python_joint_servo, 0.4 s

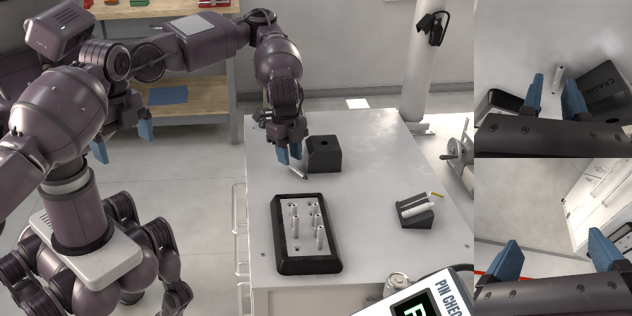R joints 108 43 -49 125 -73 108 -71, 459 -18 245, 0 0 -100, 0 100 0, 94. L joints 38 93 -22 124 83 -75 32, 552 386 48, 16 -3 -99, 23 97 1, 29. Torso joints 153. Camera 1174 -391 724, -60 57 -56, 71 70 -5
right.servo_j([1.879, 0.752, -0.853, 2.187, -1.274, 1.890, -1.241])
right.gripper.move(0.094)
left.servo_j([0.662, 1.629, -0.385, 2.161, 1.441, -1.303, 0.554])
left.gripper.move(0.029)
torso.move(0.153)

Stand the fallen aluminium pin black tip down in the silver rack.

left.servo_j([0.657, 1.621, -0.392, 2.151, 1.431, -1.298, 0.548])
